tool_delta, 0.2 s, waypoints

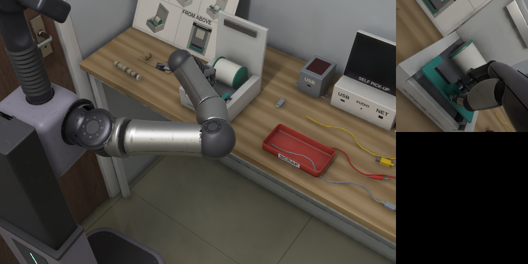R -28 990 1090, 4 100 0, 60 -3 80, 6, tips 13 34 104, 18 52 105, 2 52 107, -8 34 55. Base. Camera 1095, -3 74 68, 100 5 0

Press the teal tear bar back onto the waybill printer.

R500499510498499500494t500510496i499495498m500496498r500500500 B500500500
